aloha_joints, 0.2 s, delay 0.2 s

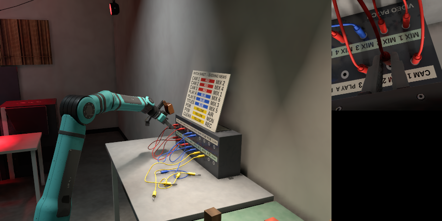R joints -54 18 84 -42 48 64, 674 659 163, 72 14 -68, -19 98 0, 13. Camera 386 -944 604, 15 97 -20, 99 -16 -1
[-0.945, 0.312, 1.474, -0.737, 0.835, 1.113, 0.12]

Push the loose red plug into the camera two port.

[-0.924, 0.342, 1.427, -0.720, 0.838, 1.084, 0.00]
